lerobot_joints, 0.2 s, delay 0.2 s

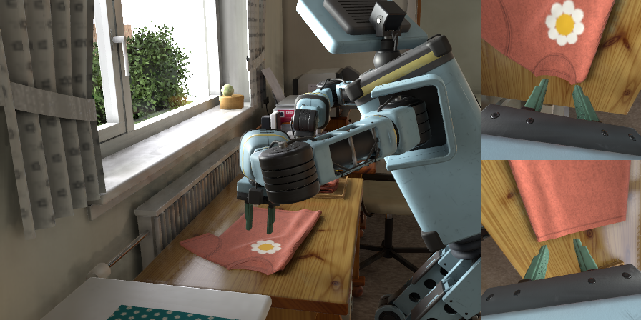R joints 115 40 -100 129 76 -82 3, 383 -141 113, 7 0 -100, 100 -3 7, 45. L joints 105 61 -88 130 75 -84 -24, 404 250 114, 8 -1 -100, -100 5 -8, 45. Torso joints 395. Base. Camera 37 1337 586, 34 -91 -25, -94 -34 -5
{"right_j1.pos": 114.9, "right_j2.pos": 40.2, "right_j3.pos": -100.2, "right_j4.pos": 129.4, "right_j5.pos": 76.3, "right_j6.pos": -82.2, "right_j7.pos": 2.6, "right_grip.pos": 41, "left_j1.pos": 104.8, "left_j2.pos": 60.8, "left_j3.pos": -88.2, "left_j4.pos": 129.6, "left_j5.pos": 74.9, "left_j6.pos": -84.3, "left_j7.pos": -23.6, "left_grip.pos": 41, "t1.pos": 395.1, "forward.pos": 0.0, "left.pos": 0.0, "turn_left.pos": 0.0}

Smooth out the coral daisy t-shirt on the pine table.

{"right_j1.pos": 117.4, "right_j2.pos": 37.5, "right_j3.pos": -97.9, "right_j4.pos": 114.3, "right_j5.pos": 85.5, "right_j6.pos": -82.7, "right_j7.pos": -10.8, "right_grip.pos": 41, "left_j1.pos": 108.2, "left_j2.pos": 53.1, "left_j3.pos": -86.2, "left_j4.pos": 113.5, "left_j5.pos": 82.5, "left_j6.pos": -87.8, "left_j7.pos": -32.6, "left_grip.pos": 41, "t1.pos": 394.6, "forward.pos": -0.1, "left.pos": 0.0, "turn_left.pos": 0.0}
